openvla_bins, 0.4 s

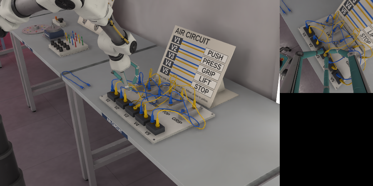R -42 -36 1624, 23 54 81, 88 23 -41, 23, tips 0 -18 199, 16 9 200, -15 9 199. Base. Camera 902, -7 -88 -48

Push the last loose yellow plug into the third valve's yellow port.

140 129 139 84 138 163 34 128 128 128 128 128 128 128 128 128 128 128 128
